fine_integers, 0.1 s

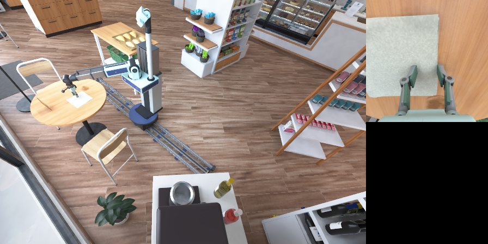R 642 -361 16, 1 0 -100, 13 -99 0, 47. Base. Camera 1005 1376 1411, -53 -33 -78, -64 76 11
64162,-36084,1591,31338,1968,88,4651,0,0,0

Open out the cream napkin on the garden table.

61712,-41652,1490,31314,1418,-22,4630,-1,0,0
